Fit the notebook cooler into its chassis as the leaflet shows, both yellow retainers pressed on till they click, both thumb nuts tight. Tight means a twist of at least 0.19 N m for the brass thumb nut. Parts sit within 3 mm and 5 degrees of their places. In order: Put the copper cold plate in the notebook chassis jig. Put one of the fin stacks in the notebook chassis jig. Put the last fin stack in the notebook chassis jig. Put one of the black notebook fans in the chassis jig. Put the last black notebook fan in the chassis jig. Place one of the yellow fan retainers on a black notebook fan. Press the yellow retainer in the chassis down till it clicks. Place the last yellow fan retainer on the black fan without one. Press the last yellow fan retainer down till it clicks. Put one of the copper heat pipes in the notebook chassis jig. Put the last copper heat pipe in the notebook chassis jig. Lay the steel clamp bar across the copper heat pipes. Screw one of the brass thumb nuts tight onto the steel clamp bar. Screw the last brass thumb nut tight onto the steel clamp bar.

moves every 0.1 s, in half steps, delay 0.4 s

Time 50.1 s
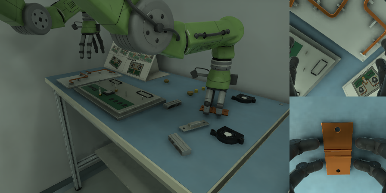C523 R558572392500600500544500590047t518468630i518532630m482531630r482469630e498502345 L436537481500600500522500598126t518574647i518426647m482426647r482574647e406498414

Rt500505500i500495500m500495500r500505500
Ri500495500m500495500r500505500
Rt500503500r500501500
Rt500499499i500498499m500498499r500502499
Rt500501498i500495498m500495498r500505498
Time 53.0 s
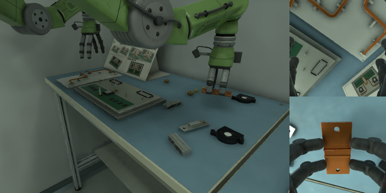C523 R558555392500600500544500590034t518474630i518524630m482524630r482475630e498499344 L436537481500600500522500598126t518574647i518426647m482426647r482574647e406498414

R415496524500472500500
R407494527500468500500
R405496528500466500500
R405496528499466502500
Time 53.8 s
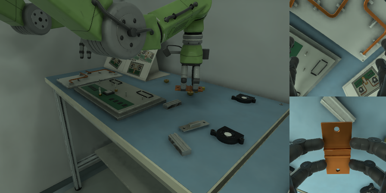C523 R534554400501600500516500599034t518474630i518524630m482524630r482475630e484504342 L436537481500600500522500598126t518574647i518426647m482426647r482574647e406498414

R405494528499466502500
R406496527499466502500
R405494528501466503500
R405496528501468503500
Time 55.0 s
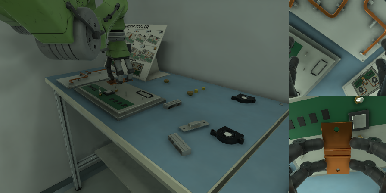C523 R473553419501600498445502583034t518474630i518524630m482524630r482475630e464505345 L436537481500600500522500598126t518574647i518426647m482426647r482574647e406498414

R499508497
hold
hold
R499504497
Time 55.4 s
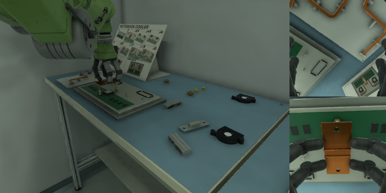C523 R463556422500600498435501576034t518474630i518524630m482524630r482475630e461505347 L436537482500600500522500598126t518574647i518426647m482426647r482574647e406498414

R500512496502498501500
R502520496
R502524496
R501522498
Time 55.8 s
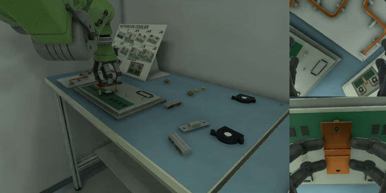C523 R463557422500600499435501576034t518474630i518524630m482524630r482475630e461506347 L436537481500600500522500598126t518574647i518426647m482426647r482574647e406498414

R499518497
R499514497
R499506497
R499502497
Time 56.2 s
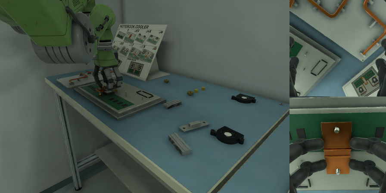C523 R463562422500600499434500575034t518474630i518524630m482524630r482475630e461507346 L436537481500600500522500598126t518574647i518426647m482426647r482574647e406498414

hold
hold
Rt500504498i500494498m500494498r500507497
Rt500499500i500499500m500499500r500501500
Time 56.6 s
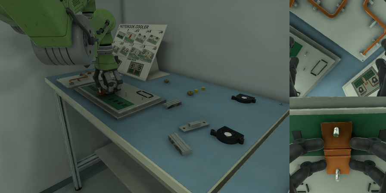C523 R463564422500600500434500575034t518474630i518524630m482524630r482475630e461508346 L436537481500600500522500598126t518574647i518426647m482426647r482574647e406498414

Ri500501500m500501500r500499500
Rt500498500i500502500m500502500r500498500
Rt500497500i500503500m500503500r500497500
R502500496t500496500i500504500m500504500r500496500
Rt500496500i500505500m500505500r500496500
Rt500498500
hold
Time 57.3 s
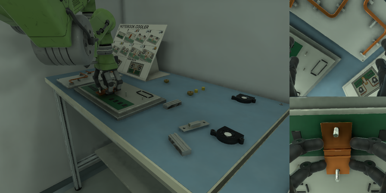C523 R463565422500600500434500575035t518474630i518525630m482525630r482474630e461508346 L436537481500600500522500598126t518574647i518426647m482426647r482574647e406498414

hold
R499496497
R499490497
R499478497
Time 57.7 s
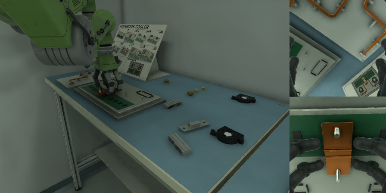C523 R463565422500600500434500575044t518469630i518529630m482530630r482470630e461508345 L436537481500600500522500598126t518574647i518426647m482426647r482574647e406498414

R499466497
R501458498
R501454498
R499460497
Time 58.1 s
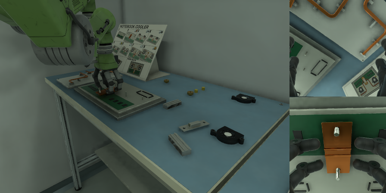C523 R463563422500600500434500575045t518469630i518530630m482530630r482470630e461508345 L436537481500600500522500598126t518574647i518426647m482426647r482574647e406498414

R499472497
R501484498
hold
hold
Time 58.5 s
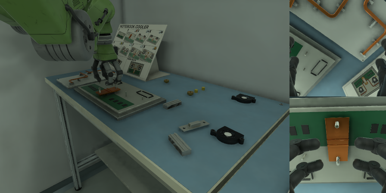C523 R463555422500600500434500575045t518469630i518530630m482530630r482470630e461506346 L436537481500600500522500598126t518574647i518426647m482426647r482574647e406498414

hold
hold
hold
R500500496
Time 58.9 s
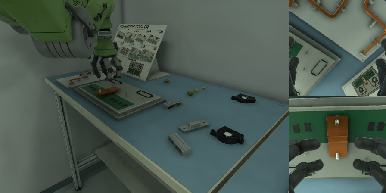C523 R463552422500600500434500575045t518469630i518530630m482530630r482470630e461505347 L436537481500600500522500598126t518574647i518426647m482426647r482574647e406498414

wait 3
Rt500499502i500502502m500502502r500498502
Rt500491510i500511510m500511510r500489510
Rt500474516i500527516m500527516r500473516
Rt500465514i500532514m500532514r500468514
Rt500470507i500528507m500528507r500472507
Rt500481500i500517501m500517501r500483501
Rt500491499i500510500m500510500r500490500
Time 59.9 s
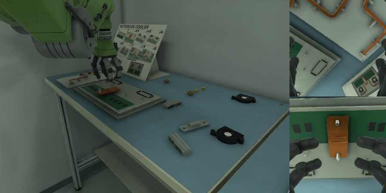C523 R463552422500600500434500575057t518464637i518537637m482537637r482463637e461505347 L436537481500600500522500598126t518574647i518426647m482426647r482574647e406498414

Rt500496499i500505499
Ri500502500m500502500r500498500
hold
R507498494t500509500i500495500m500494500r500506500
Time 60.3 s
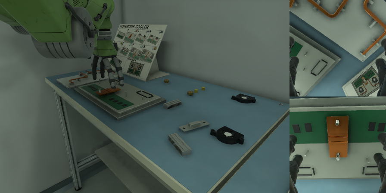C523 R463552422500600500434500575126t518428647i518571647m482571647r482429647e461505347 L436537481500600500522500598126t518574647i518426647m482426647r482574647e406498414

R519498491500502500500t500513500i500489500m500489500r500511500
R539498484i500489500m500489500r500511500
R562496477500502500500t500508499i500489499m500490499r500510499
R585496469500504500500t500506499i500489499m500490499r500510499
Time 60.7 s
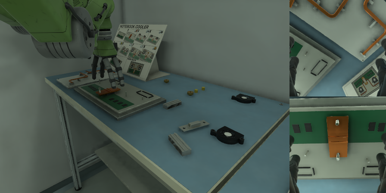C523 R463552422500600500434500575126t518426647i518574647m482574647r482426647e461505347 L436537481500600500522500598126t518574647i518426647m482426647r482574647e406498414

R598496464501504498500t500505500i500489500m500490500r500510500
R605498463501504498500t500505500i500488500m500489500r500512500
R607496464500506500500t500506500i500487500m500488500r500512500
R607496464498506499500t500508500i500488500m500489500r500511500
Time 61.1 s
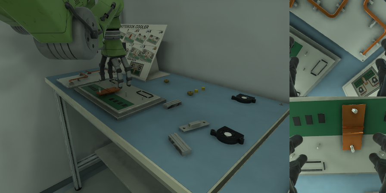C523 R473552419500600500435500576103t518440646i518560647m482560647r482440647e463505345 L436537481500600500522500598126t518574647i518426647m482426647r482574647e406498414

R607498464499504497500t500508500i500488500m500488500r500512500
R603502464499504497500t500508500i500488500m500488500r500512500
R598506466501504498500t500508500i500488500m500488500r500512500
R581514470501504498500t500509500i500489500m500488500r500512500
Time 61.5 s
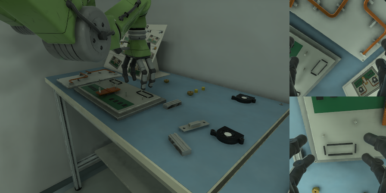C523 R496551412499600500439499579082t518447646i518545646m482546647r482454647e469505341 L436537481500600500522500598126t518574647i518426647m482426647r482574647e406498414

R560522478t500511500i500495500m500495500r500505500
R534524486499502497500t500512500i500495500m500495500r500505500
R514522493t500512500m500497500r500503500
R502516496t500501500i500494499m500494499r500506499
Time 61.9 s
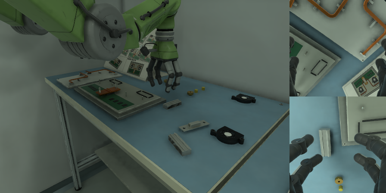C523 R518552405499600500441499581058t518458646i518532647m482533647r482467647e476504341 L436537481500600500522500598126t518574647i518426647m482426647r482574647e406498414

Rt500505499i500488497m500487497r500512497
Rt500503500i500501500m500499500r500501500
Rt500506499i500496499m500495499r500505499
Rt500501501i500506502m500506502r500494502
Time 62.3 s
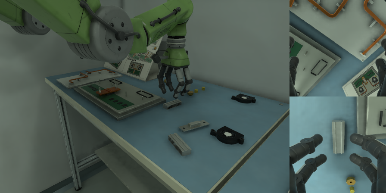C523 R524557402500600500442500581038t518472646i518526647m482527647r482473647e479505341 L436537481500600500522500598126t518574647i518426647m482426647r482574647e406498414

R499502497i500504501m500504501r500496501
R499508497r500495501
R500516500
R500526500m500501500
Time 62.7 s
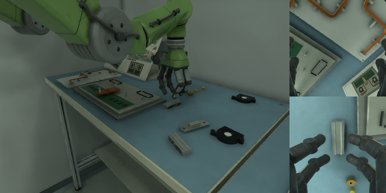C523 R524558402500600500442500581030t518475646i518521645m482521646r482479646e479505341 L436537481500600500522500598126t518574647i518426647m482426647r482574647e406498414

R500532500
R499530497
R499524497502500501500
R499516497
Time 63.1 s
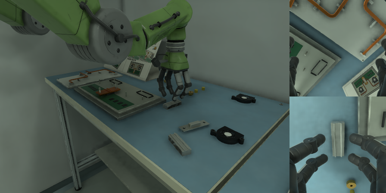C523 R524560403500600500442500581035t518474647i518525647m482525647r482475647e479506341 L436537481500600500522500598126t518574647i518426647m482426647r482574647e406498414

R499508497
hold
hold
Rt500503500i500497500m500497500r500503500
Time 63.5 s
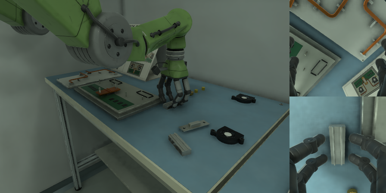C523 R524567403500600500442500581035t518474647i518525647m482525647r482475647e479507340 L436537481500600500522500598126t518574647i518426647m482426647r482574647e406498414

Rt500509500i500492500m500491500r500509500
Rt500510500i500491500m500491500r500509500
Rt500505498i500493498m500493498r500507498
Rt500501500i500499500m500499500r500501500
Rt500506498i500492497m500492497r500508497
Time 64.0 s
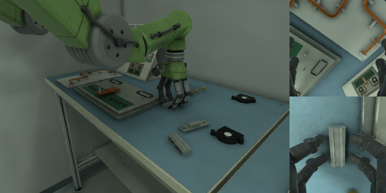C523 R524567403500600500442500581034t518475647i518525647m482525647r482475647e479508340 L436537481500600500522500598126t518574647i518426647m482426647r482574647e406498414

Rt500512496i500486495m500485494r500516494
Rt500515494i500480492m500479491r500521491
R499496497i500480492r500520492
R499490497m500480492
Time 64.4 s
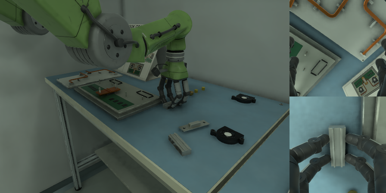C523 R524567403500600500442500581022t518481647i518519646m482519647r482481647e479508340 L436537481500600500522500598126t518574647i518426647m482426647r482574647e406498414

R499480497
R501464498
R501450498
R499454497
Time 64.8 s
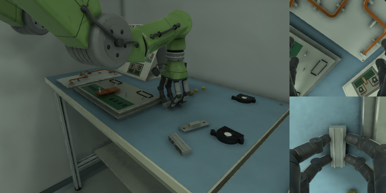C523 R524567403500600500442500581019t518483646i518518646m482517646r482483646e479508340 L436537481500600500522500598126t518574647i518426647m482426647r482574647e406498414

R499468497
R498484499
R498494499
R499498497
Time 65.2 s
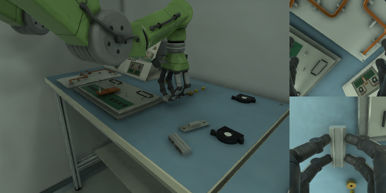C523 R524559403500600501442500581019t518483646i518518646m482517646r482483646e479506340 L436537481500600500522500598126t518574647i518426647m482426647r482574647e406498414

hold
hold
R496498500500492500500
R489498504500482500500
R483498510500466500500
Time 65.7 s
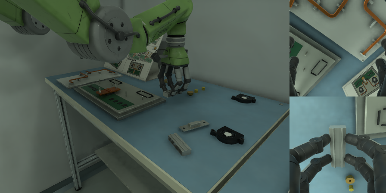C523 R524556403500600500442500581019t518483646i518518646m482517646r482483646e479505341 L436537481500600500522500598126t518574647i518426647m482426647r482574647e406498414

R474496515500452500500
R468494519500440500500
R463494519500432500500
R463494521500430500500
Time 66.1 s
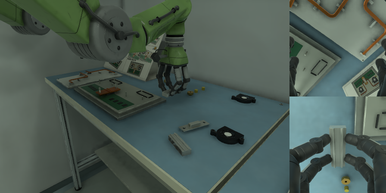C523 R523556403500600500437500578019t518483646i518518646m482517646r482483646e479505341 L436537481500600500522500598126t518574647i518426647m482426647r482574647e406498414

R463494521500430500500
R464494522500430500500
R464496522500430500500e490484509 Le501502503
R463496521502428501500
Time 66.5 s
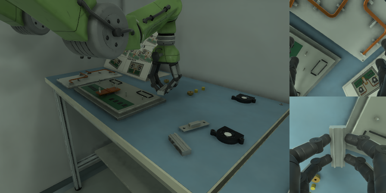C523 R516555408500600500408500539019t518483646i518518646m482517646r482483646e477504342 L436537481500600500522500598126t518574647i518426647m482426647r482574647e406498414

R463496519502430501500
R466500518500434500500
R469502517500440500500
R477506514502452501500
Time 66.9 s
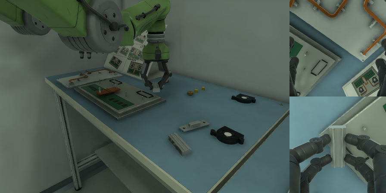C523 R508554413501600499401500487019t518483646i518518646m482517646r482483646e475501344 L436537481500600500522500598126t518574647i518426647m482426647r482574647e406498414

R481512509502466501500
R490516502502482501500
R496516498
R501510498
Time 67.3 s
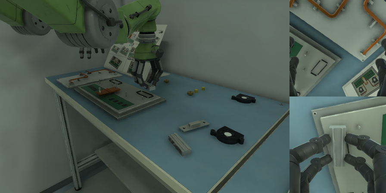C523 R501555417500600499418500443019t518483646i518518646m482517646r482483646e473500346 L436537481500600500522500598126t518574647i518426647m482426647r482574647e406498414

hold
R499498497501500498500
hold
hold
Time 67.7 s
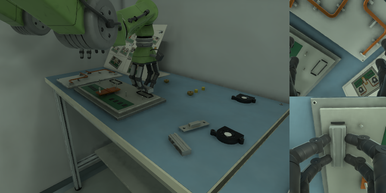C523 R499558419500600500425500434019t518483646i518518646m482517646r482483646e472500346 L436537481500600500522500598126t518574647i518426647m482426647r482574647e406498414

R501504498499500502500
R498510499
R498514499
R498516499
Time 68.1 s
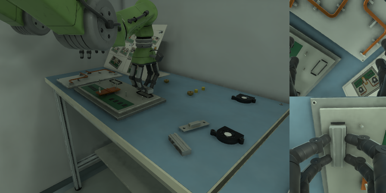C523 R499558419501600500425501434019t518483646i518518646m482517646r482483646e472501346 L436537481500600500522500598126t518574647i518426647m482426647r482574647e406498414

R499512497
R500506496
R500504496
hold
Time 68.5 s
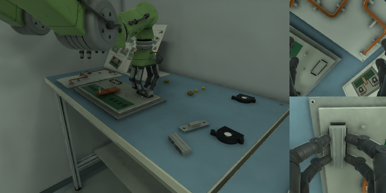C523 R499561419500600500425500434019t518483646i518518646m482517646r482483646e472501347 L436537481500600500522500598126t518574647i518426647m482426647r482574647e406498414

hold
hold
Rt500507498i500489497m500490497r500510497
Rt500499500i500499500m500499500r500501500
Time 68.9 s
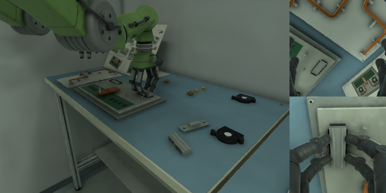C523 R499563419500600500425500434019t518483646i518518646m482517646r482483646e472501347 L436537481500600500522500598126t518574647i518426647m482426647r482574647e406498414

Ri500501500m500501500r500499500
Rt500499500i500502500m500501500r500499500
Rt500498500i500502500m500502500r500498500
Rt500497500i500502500m500502500r500498500
Ri500502500m500503500r500498500
Rt500498500m500502500
Rr500498500
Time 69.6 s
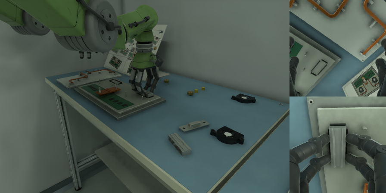C523 R499563419500600500425500434023t518481647i518520646m482520647r482481646e472501347 L436537481500600500522500598126t518574647i518426647m482426647r482574647e406498414

Rt500499500i500501500
R499494497 L505498493t500494500i500506500m500506500r500494500
R499488497m500501500 L513500486500504500500t500489500i500511500m500511500r500489500
R502476494 L530502472500508500500t500488500i500512500m500512500r500488500
R507464490 L548504455500510500500t500491500i500511500m500511500r500489500
R519462476 L563506440500514500500t500494500i500511500m500511500r500489500
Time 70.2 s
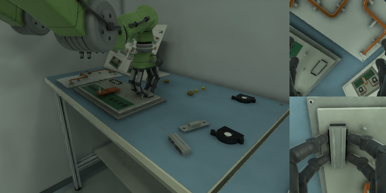C523 R499563419500600500425500434028t518478647i518522647m482522647r482478647e472502347 L436537481500600500522500598126t518574647i518426647m482426647r482574647e406498414

R535468454 L574508430500516500500t500495500i500511500m500511500r500489500
R552476435 L578508425500518500500t500495500i500511500m500511500r500489500
R565482421 L579508423501520498500t500493500i500511500m500511500r500489500
R568488414498502499500 L577508422499520497500t500492500i500511500m500511500r500489500
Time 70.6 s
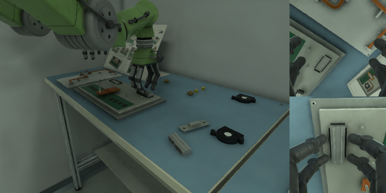C523 R500558418500600500425500434029t518477647i518523647m482523647r482477647e472500346 L442538476500600500526500596106t518561647i518439647m482439647r482561647e407499411

R569490412 L576508424498518499500t500492500i500511500m500511500r500489500
R570490415 L573510423498518499500t500492500i500512500m500512500r500488500
R570492415 L572510420499518497500t500491500i500512500m500512500r500488500
R570492415498502499500 L571508417499518497500t500491500i500512500m500512500r500488500
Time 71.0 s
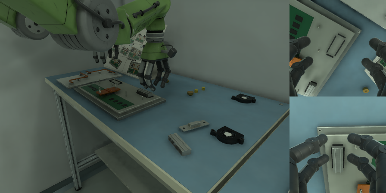C523 R510553406500600501425500434029t518477647i518523647m482523647r482477647e473500339 L458540461500600501539500592086t518554647i518452647m482452647r482548647e410501406

R569492412 L571508417498520499500t500490500i500505500m500505500r500495500
R569492412 L567508416500520500500t500488500i500506500m500506500r500494500
R567492411498502499500 L563508414501518498500t500488500
R561490409 L561508411499518497500t500494498i500512497m500512497r500488497
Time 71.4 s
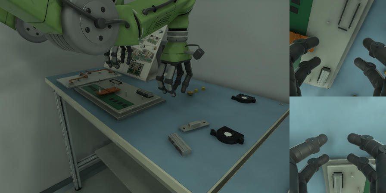C523 R525551388500600500424500435029t518477647i518523647m482523647r482477647e474500331 L474542445500600500551500586062t518544647i518466647m482466647r482534647e414503403

R555492404 L559510410499520497500t500498500i500501500m500501500r500499500
R549492401 L555510408498520499500t500498500r500501500
R544492399498502499500 L551508407498518499500
R536490398 L546508404499518497500
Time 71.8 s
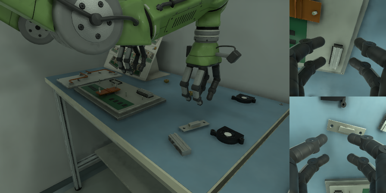C523 R540549369499600500423500436029t518477647i518523647m482523647r482477647e477498326 L489544427499600501563500578041t518530647i518473647m482473647r482527647e421503399

R528490396 L542508403499520497500i500499500m500499500
R518490392 L535508400498520499500
R510490391498502499500 L531506398498518499500
R501490392 L527508398499518497500
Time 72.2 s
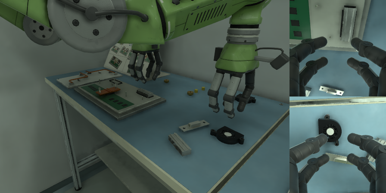C523 R551548348499600500423500436029t518477647i518523647m482523647r482477647e480497322 L502546407499600501573500568035t518526647i518475647m482475647r482524646e428503395

R494490393 L525508397499518497500
R485492393498502499500 L525508397499518497500
R478492395e487484479 L525508397496518498500e518494477
R472492399 L523510401496518498500
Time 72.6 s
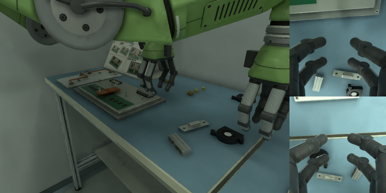C523 R556546325499600500422500437029t518477647i518523647m482523647r482477647e480495317 L510549385499600501582500557035t518526647i518475647m482475647r482525646e435502388

R469492406 L523512407498516499500
R469492421 L518516423500514500500
R471494437 L513520445499510497500
R478496456 L507520468499506497500
